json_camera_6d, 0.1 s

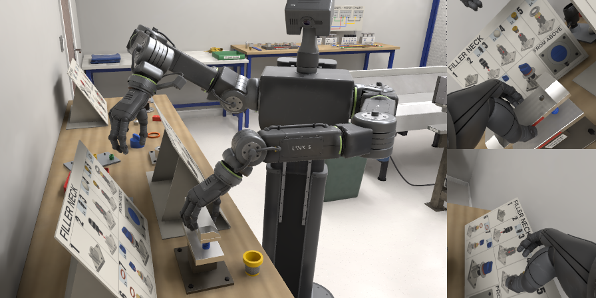R -199 -10 839, -2 92 38, -55 31 -78, 44, tips 13 11 105, 20 68 105, 5 68 105, -8 34 55, -18 33 50. L -49 160 867, -4 91 41, 95 -9 29, 40, tips 14 -13 105, 17 -65 106, 4 -66 105, -10 -66 102, -23 -61 91. Base. Camera 618, 1 -92 -39
{"right": {"position": [-0.199, -0.010, 0.839], "rotation": [0.837, 0.222, -0.501, -0.548, 0.312, -0.776], "gripper": 0.044, "thumb": [0.013, 0.011, 0.105], "index": [0.020, 0.068, 0.105], "middle": [0.005, 0.068, 0.105], "ring": [-0.008, 0.034, 0.055], "little": [-0.018, 0.033, 0.050]}, "left": {"position": [-0.049, 0.160, 0.867], "rotation": [-0.297, -0.398, 0.868, 0.954, -0.088, 0.286], "gripper": 0.040, "thumb": [0.014, -0.013, 0.105], "index": [0.017, -0.065, 0.106], "middle": [0.004, -0.066, 0.105], "ring": [-0.010, -0.066, 0.102], "little": [-0.023, -0.061, 0.091]}, "base": [0.000, 0.000, 0.000]}

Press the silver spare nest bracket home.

{"right": {"position": [-0.199, -0.010, 0.839], "rotation": [0.837, 0.222, -0.501, -0.548, 0.312, -0.776], "gripper": 0.045, "thumb": [0.013, 0.011, 0.105], "index": [0.020, 0.068, 0.105], "middle": [0.005, 0.068, 0.105], "ring": [-0.008, 0.034, 0.055], "little": [-0.017, 0.033, 0.049]}, "left": {"position": [-0.049, 0.163, 0.869], "rotation": [-0.296, -0.398, 0.868, 0.954, -0.087, 0.286], "gripper": 0.024, "thumb": [0.015, -0.036, 0.100], "index": [0.018, -0.052, 0.103], "middle": [0.003, -0.058, 0.104], "ring": [-0.010, -0.063, 0.101], "little": [-0.023, -0.061, 0.091]}, "base": [0.000, 0.000, 0.000]}
